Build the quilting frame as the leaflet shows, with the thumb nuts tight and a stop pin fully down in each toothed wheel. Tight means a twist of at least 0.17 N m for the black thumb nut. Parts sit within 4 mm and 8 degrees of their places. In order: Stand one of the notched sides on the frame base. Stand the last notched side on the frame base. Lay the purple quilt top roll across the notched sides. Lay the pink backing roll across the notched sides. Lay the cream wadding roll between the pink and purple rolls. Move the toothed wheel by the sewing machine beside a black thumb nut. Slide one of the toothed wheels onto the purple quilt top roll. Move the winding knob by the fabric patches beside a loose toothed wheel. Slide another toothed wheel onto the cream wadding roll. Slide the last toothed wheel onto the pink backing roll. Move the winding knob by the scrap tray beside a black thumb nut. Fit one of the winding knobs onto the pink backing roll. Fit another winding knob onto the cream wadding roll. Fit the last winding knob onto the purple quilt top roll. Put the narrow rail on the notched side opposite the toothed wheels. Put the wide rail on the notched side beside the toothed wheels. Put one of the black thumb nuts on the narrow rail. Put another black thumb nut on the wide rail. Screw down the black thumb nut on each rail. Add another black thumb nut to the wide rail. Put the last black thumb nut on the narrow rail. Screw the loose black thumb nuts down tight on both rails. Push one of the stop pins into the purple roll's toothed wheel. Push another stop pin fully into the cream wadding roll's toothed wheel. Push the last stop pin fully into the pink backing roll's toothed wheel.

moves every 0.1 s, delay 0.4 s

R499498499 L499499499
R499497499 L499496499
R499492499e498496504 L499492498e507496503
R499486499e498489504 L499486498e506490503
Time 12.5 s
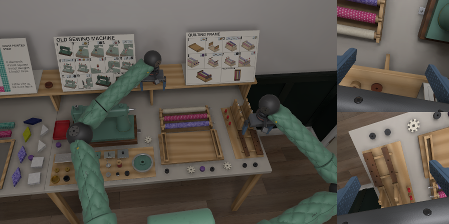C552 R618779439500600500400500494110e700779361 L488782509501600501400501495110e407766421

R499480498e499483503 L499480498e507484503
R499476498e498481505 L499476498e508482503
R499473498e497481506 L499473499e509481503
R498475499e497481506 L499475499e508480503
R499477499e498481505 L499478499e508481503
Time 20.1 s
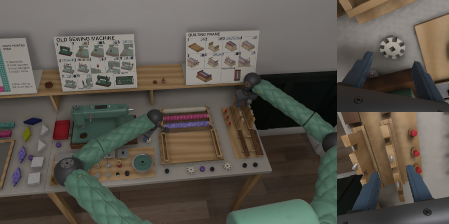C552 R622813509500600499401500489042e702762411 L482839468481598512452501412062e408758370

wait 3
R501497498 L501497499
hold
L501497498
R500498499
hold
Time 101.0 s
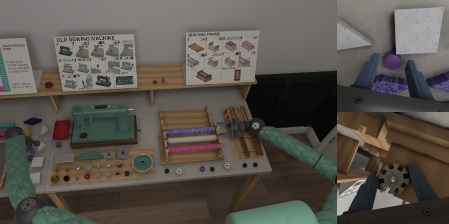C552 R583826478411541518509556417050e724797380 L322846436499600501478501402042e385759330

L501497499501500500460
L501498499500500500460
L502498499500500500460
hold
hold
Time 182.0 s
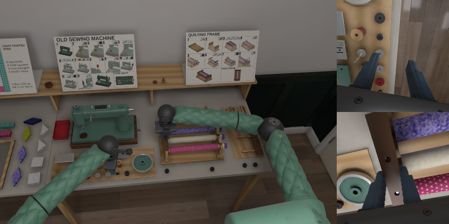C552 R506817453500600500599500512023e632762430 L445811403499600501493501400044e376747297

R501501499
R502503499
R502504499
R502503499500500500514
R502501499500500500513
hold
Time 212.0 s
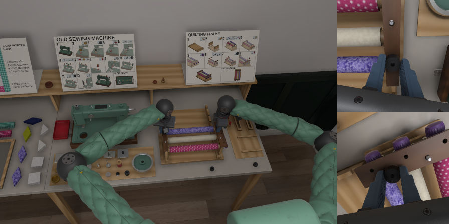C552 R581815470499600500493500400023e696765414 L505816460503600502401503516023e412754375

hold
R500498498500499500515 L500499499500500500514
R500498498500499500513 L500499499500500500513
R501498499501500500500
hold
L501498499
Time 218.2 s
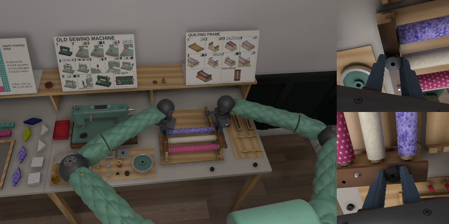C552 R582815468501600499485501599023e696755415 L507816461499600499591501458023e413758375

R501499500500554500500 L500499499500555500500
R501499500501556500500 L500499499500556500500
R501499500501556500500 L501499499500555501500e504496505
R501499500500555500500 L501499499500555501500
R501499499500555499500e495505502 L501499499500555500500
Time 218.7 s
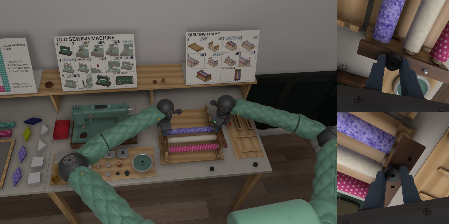C552 R581815468500600499577501564023e696757415 L507816460499600501512501401023e412756375

R501499499501556499500 L500499499500556500500
R501499499500555499500 L500500498500555500500
R501499499500555500500 L500500498500555501500
R500499498500555500500 L501500499500555501500
R500499498500555499500e494506502 L501500499500555501500e506498507
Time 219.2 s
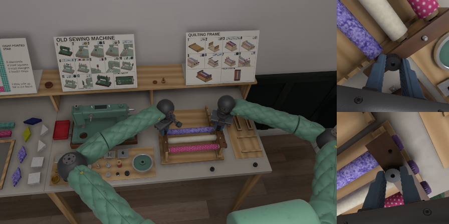C552 R580815469499600500595501468023e696760414 L506816460501600503421502438023e412754375

R500499498500555499500 L500500499500556501500
R500499499500542500500 L500500499500542501500
R500499499500521500500 L500499499500521501500
R500499499500506500500
hold
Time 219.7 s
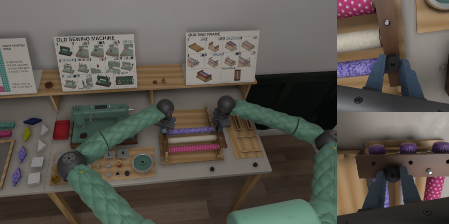C552 R581815470500600501521501402023e696763414 L505816461503600502407502536023e412753375

hold
R501499499501500500515 L500499499500500501514
R501499499501500500513 L500499499500500501513
hold
R500498499
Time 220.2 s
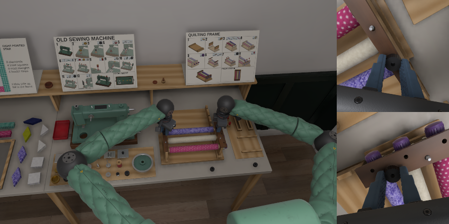C552 R581815470500600500492500400023e695764414 L505816461503600501421502561023e412752375

hold
hold
R501499498500488500500 L501499499500488500500
R501499498500466500500 L501499499500466500500
R501499499499450500500 L501498499500451500500
R500498499499446500500e496495503 L501498499500446500500e504504504
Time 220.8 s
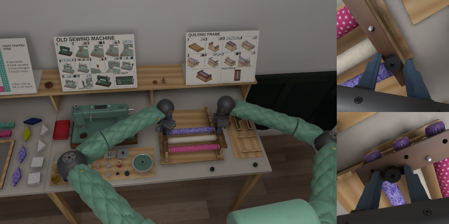C552 R581815470500600501492501400036e696764414 L505816461502600501421501561036e412752375

R500498499500445500500 L501498499500444500500
R500499499500445500500 L500498499500444500500
R501499499500445500500 L501498499500446500500
R501498499500445500500 L501499499500446500500e504504504
R501498499500445500500e496495503 L501499499500445500500
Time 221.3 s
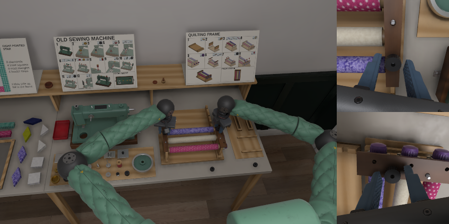C552 R580815469500600500553500415036e696762414 L505816460501600502400501503036e412753375

R501499499500445500500 L500498499500445500500
R501498499500445500500 L500498499500445500500
R501498499500445500500 L500499499500444500500
R501498500500445500500 L500498499500445500500
R501499500500446500500 L500498499500446500500
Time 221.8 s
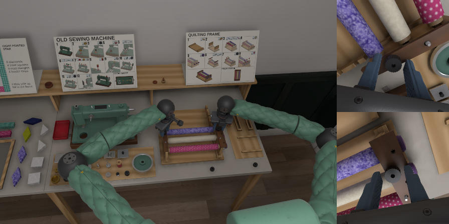C552 R580815468500600500600500501036e696759415 L507816460500600502446501416036e412754375

R500499499499446500500e495496503 L501499499500446500500e504505504
R500499499499446500500 L501499499500445500500
R500498499500444500500 L500498499500444500500
R500498499500444500500 L500498498500445500500
R500498499500446500500 L501499498500446500500
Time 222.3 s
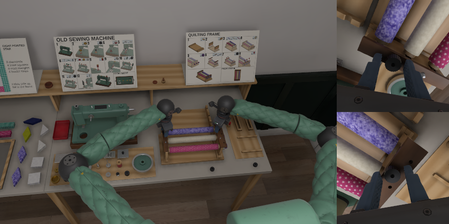C552 R582815468501600500551500586036e696757415 L507816461498600500545501410036e413757375

R500499499500445500500 L501499499500445500500e505506504
R501499499500446500500 L501498500500446500500
R501498500500446500500 L501497499500446500500
R501498500500445500500e495497503 L501498499499445500500
R501498499499445500500 L500498499499444500500e505506504
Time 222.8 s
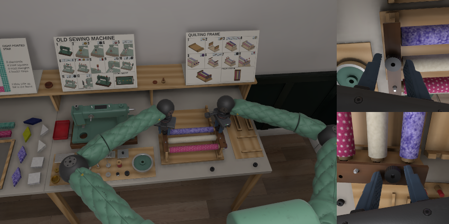C552 R582815468501600500453500588036e696754415 L507816461499600499600501492036e413760375

R501498499499446500500 L500498499500445500500
R501498499500444500500 L500498499500444500500
R501498499501444500500 L501499498500445500500
R500498499500445500500 L501499499500446500500e505506504
R500499499500458500500 L501499499499458500500
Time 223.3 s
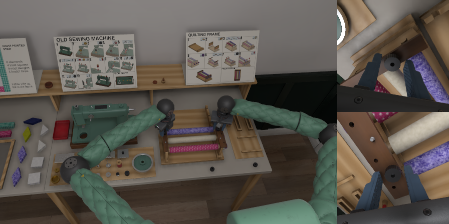C552 R583815469501600501400501507036e696751415 L506816462501600498560501580036e413762375

R500499499500479500500 L501498499499478500500
R501499499
hold
R501498499500500500479 L500498499500501500479
hold
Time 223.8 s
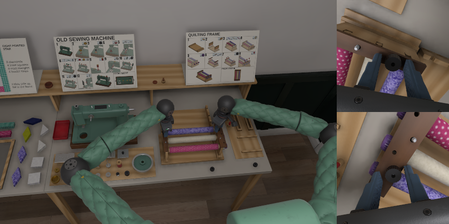C552 R582815470500600501438501422036e696750415 L505816461503600500468501595036e413764374

hold
R500499499
hold
hold
R501499499500512500500 L501499499501512500500
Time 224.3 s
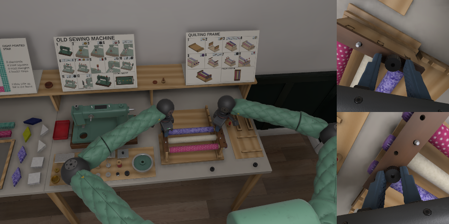C552 R582815470500600501442500419023e696750415 L505816461503600499464502593028e413764374

R501499499500534500500 L500499499501534500500
R500499499500550500500e496504502 L500499499500549500500
R500500499501554500500 L500499499500554500500
R500500499501555500500 L501499499501555500500
R500500498500556500500 L501499500501555500500e504497505
R500500498500554500500 L500500500500554501500
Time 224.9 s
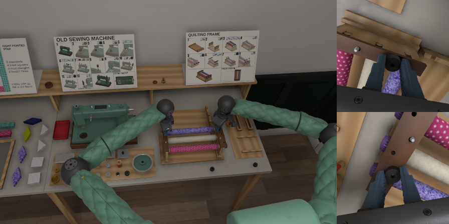C552 R582815470500600500425500434023e696751415 L505816461503600499486501599024e413764374

R501500498500555500500e494504503 L500500499501555501500
R501499499500555500500 L500500499501556500500
R501499499500554500500 L500500499500555500500e504496505
R501499499500556500500 L500499499500555500500
R501499499500556500500 L500499499500555500500
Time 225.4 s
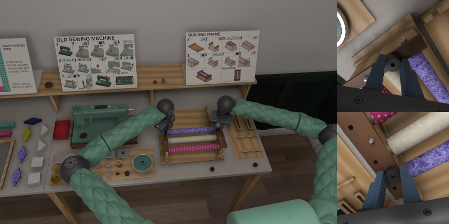C552 R582815469501600501404501529023e696753415 L506816462501600498576501564023e413761375

R500499499500554500500 L500499499500554501500
R500499499500555500500 L500499499501555501500
R500499499501555500500 L500500499501556500500e504498504
R501499498501554500500 L499500499501555500500
R501499498501555500500 L499500499501555501500
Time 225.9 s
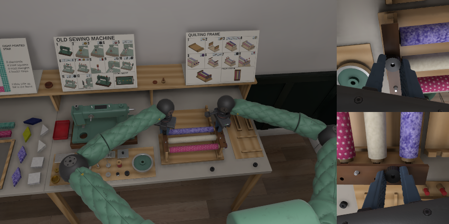C552 R582815468501600500466500594023e696754415 L507816462500600499597500477023e413758375

R501499499500555500500e495507502 L500500499500554501500
R500499499500555500500 L500500499500555500500
R500499499500554500500 L500500499500554500500e503497504
R500499498500555500500 L500500499500555500500
R500499498500555500500e495505502 L500500500500555500500
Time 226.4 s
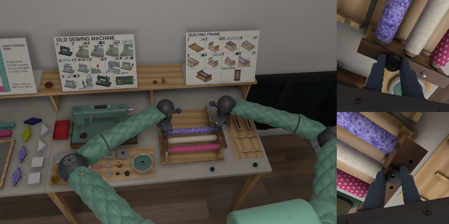C552 R581815468500600500570500571023e696757415 L507816460499600501521501402023e412756375

R500499499500555500500 L500500500500555500500
R500499499500555500500 L500500500500555501500
R500499499500555500500 L500500500500555501500
R501499499500555500500 L501500501500555501500
R501499499500556500500 L501500501500556500500e506499506
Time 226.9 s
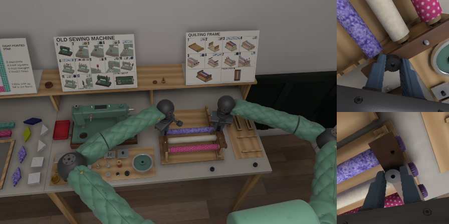C552 R580815468499600500597500477023e696759415 L506816460501600502428502431023e412754375

R501500499501555500500 L500500500501555500500
R501500499501543500500 L500500500501542500500
R500500499500521500500 L500500500501521500500
hold
hold
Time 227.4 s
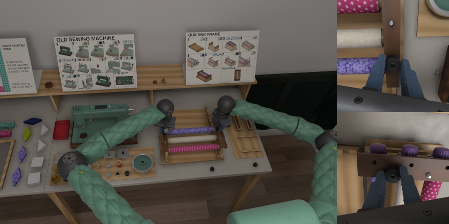C552 R581815469500600500531500405023e696763414 L505816460502600501404502526023e412753375

hold
R501499499500500500515 L501500500500500500514
R501499499500500500513 L501500500500500500513
hold
hold
hold
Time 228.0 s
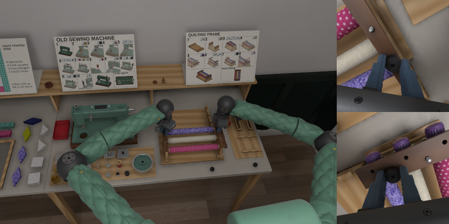C552 R581815470500600500492500400023e695764414 L505816460503600501421502561023e412752375

L501497499
R501498498500487500500 L501497499500487501500
R501499499500466500500 L501498499500466501500
R500499500500450500500 L501499499500450500500e504505504
R500499500500446500500e496493504 L500499499500446500500
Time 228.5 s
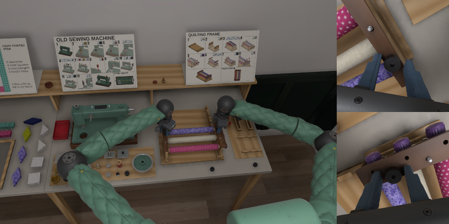C552 R581815470500600500492500400036e696764414 L505817461503600500421502561036e412753375

R500498499500445500500 L500498499500445500500
R501497499500446500500 L501498499500446500500
R500498499500446500500 L501499499500445500500e504504504
R500499499500445500500 L501499499500445500500
R500499499500445500500 L501499499500445500500
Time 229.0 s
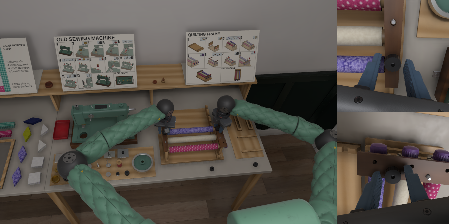C552 R581816469500600500554500416036e696762414 L505817460501600501400501501036e412753375

R501499499500445500500 L501498499500445500500
R501499498500445500500e497495502 L500498499500445500500
R501498498500444500500 L500498499500444500500
R500497499500445500500 L500498499500445500500
R501500499499445500500 L501499499500445500500
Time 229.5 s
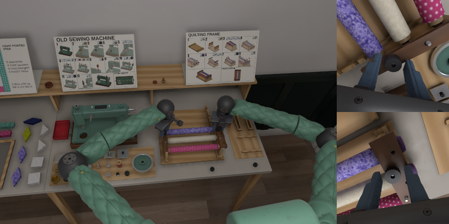C552 R580815468500600500600500501036e696759415 L506817460500600502446501416036e412755375

R501499499499446500500 L501499499500446500500e505506504
R501498499500446500500 L500499499500446500500
R500498499500445500500 L500498499500445500500
R500499499500445500500 L500499498500445500500e504505504
R500498500500445500500e495499503 L500498499500445500500
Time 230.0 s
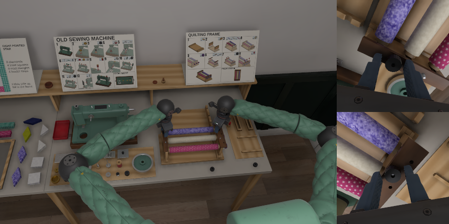C552 R581815467501600500550500586036e696756415 L507817461499600500545501411036e413757375

R501498500500446500500 L500498499500446500500
R501498500500445500500 L501498499500444500500
R501500498500445500500 L501499498499444500500
R500499498500445500500e495497503 L501498499499445500500
R500498499499445500500 L501499499500446500500
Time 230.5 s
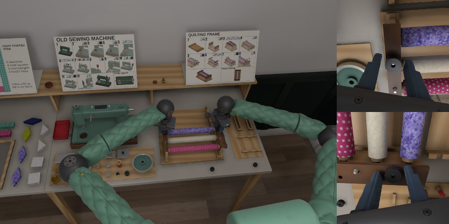C552 R582816468501600500453500588036e696754415 L506817462499600499600501491036e412759375

R500498499499444500500 L500499499500445500500
R500498499500445500500 L500498500500445500500
R500498499501445500500 L500499500500445500500e505506504
R501498499500445500500 L501499499499444500500
R501498499500457500500 L501498499499457500500
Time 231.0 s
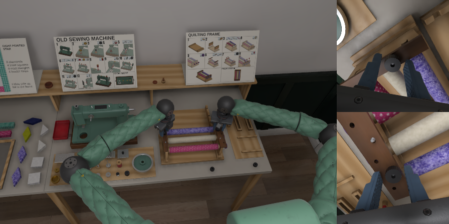C552 R583815469501600501401501516036e696752415 L506817462501600498567501574036e413762375

R501499499500479500500 L501499499500479500500
R501499499500495500500
L500498499500499500500
R500498499500500500479 L501498499500500500479
L501498499
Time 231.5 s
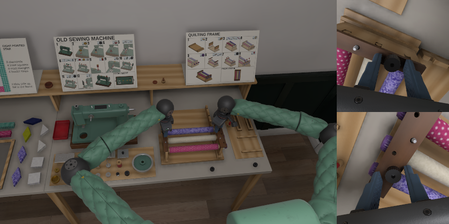C552 R582815470500600501438501421036e696751415 L505817461503600499467502595036e413765374

hold
R501499499
hold
hold
R501499499500513500500e494501503 L500499500500512500500
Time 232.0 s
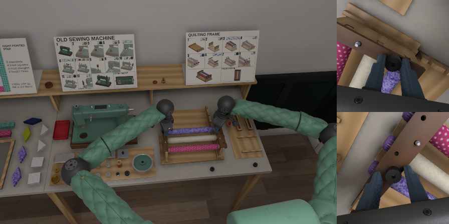C552 R582815470500600501442500419035e696751415 L505817461503600500463501593024e413765374

R501499499500534500500 L500499499500534500500
R500499499500549500500 L500499499501550501500
R500500499501554500500 L500499500501555501500
R500500499501555500500 L500499500500554500500
R501500499500555500500e494504503 L500499500500554500500e503494505
R501500499500556500500 L500499499500556500500
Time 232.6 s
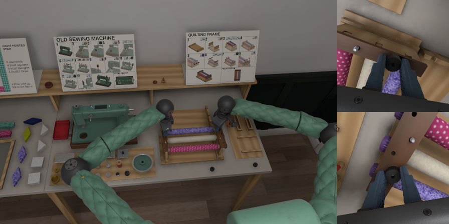C552 R582815470500600500425500434023e696750415 L505817461503600499485502599023e413764374

R501500499500554500500 L500499499500555501500
R501500499500554500500 L500500499500554501500
R501500499500556500500 L501500499500555501500
R501500499500556500500 L501500500500555501500
R501501498500554500500e495505502 L500500500500555500500e504496505
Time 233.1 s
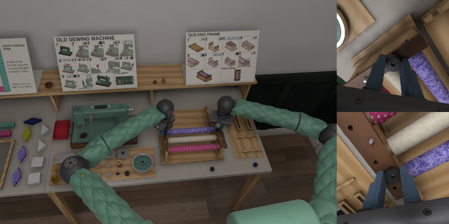C552 R582815469500600501405500530023e696752415 L506817462501600498577500564023e413761375

R501501498500555500500 L500499500500556500500
R501501498500555500500 L500499500501555500500
R501501499500556500500 L500499499501555501500
R501500499500556500500 L500499499501556501500
R501500499500555500500e495506502 L500499500500555500500
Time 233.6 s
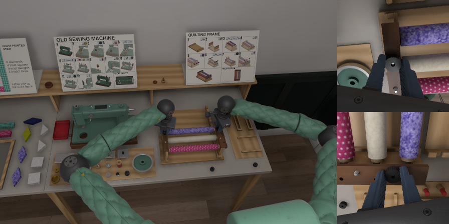C552 R582815468500600500475500597023e696754415 L507817462499600499595500468023e413759375

R501500498500554500500 L500498500500554500500
R500500498500556500500 L500498499501556500500e504495505
R500500498500556499500 L500499499501556501500
R500500498500555499500 L500498499500555501500
R501500498500554500500 L500498499500554500500
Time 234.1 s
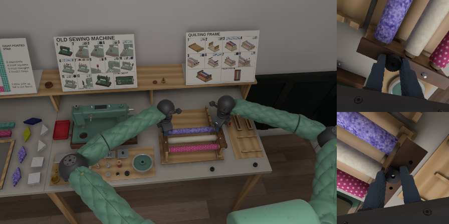C552 R581815468500600499570501572023e696757415 L507817461499600501522501403023e413757375

R501500498500555500500e496506501 L500499499500555500500
R500500498500554500500 L500499499500554501500
R500500498500555500500 L500499499500555501500
R500501498500555500500 L500499499500556501500
R500501499500555500500 L500498499500555501500e505497506
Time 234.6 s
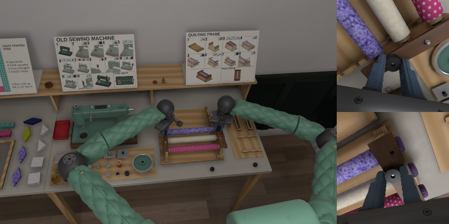C552 R580815468500600500599500486023e696760414 L506817460500600502435502424023e412755375

R500500499500555500500e494508502 L499498499500555501500
R500500499500543500500 L499498499500542501500
R500500499500522500500 L499498499500522501500
L500498499
hold
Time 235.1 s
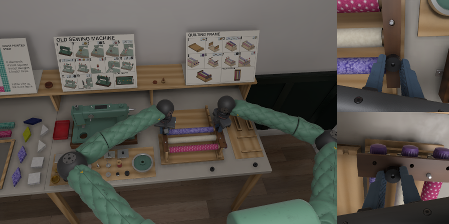C552 R581815469500600500540501408023e696763414 L505817460503600502401502516023e412753375

L500498499501500501490
hold
hold
R501500499501500500514 L500498499500499501515
R501500499501500500513 L500498499500499501513
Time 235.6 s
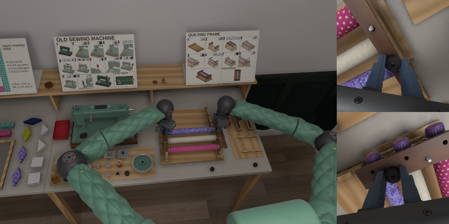C552 R581815470500600500492500400023e696764414 L505817461503600500421502561023e412752375

hold
hold
R500498499500487500500 L501498499500489500500
R500498499500465500500 L501498499500468500500
R500498499500451500500 L501499499500452500500
